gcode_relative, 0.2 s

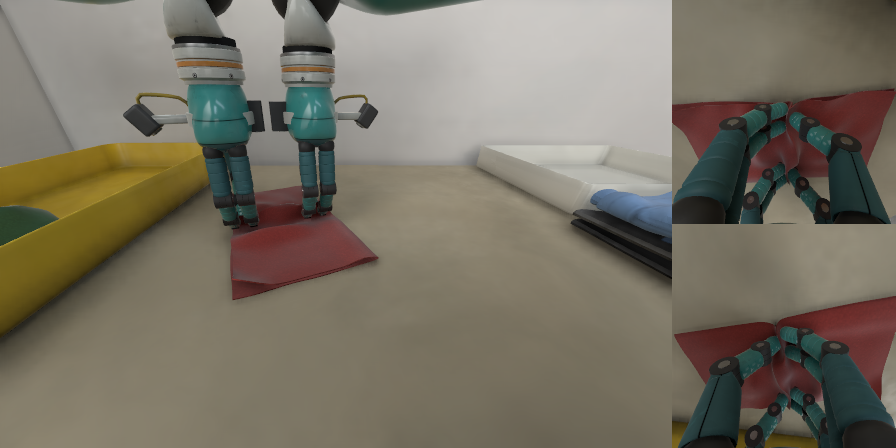R 498 32 18, 0 1 -100, -96 -29 -1, 0, tips 0 -11 145, 12 4 146, -12 7 146. L 464 122 19, 1 0 -100, 96 29 1, 1, tips 0 14 146, 12 -4 147, -12 -4 147. Base. Head 0 29. Camera 186 0 158, 88 0 -48, 0 -100 0

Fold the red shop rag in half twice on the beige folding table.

T2 G91 G1 X-0.8 Y0.7 Z-0.2 A0.0 B0.0 C0.0 S0.0
T2 M100 (thumb) 0.0 -2.7 -1.3
T2 M100 (index) 0.0 1.6 -0.6
T2 M100 (middle) 0.0 1.8 -0.6
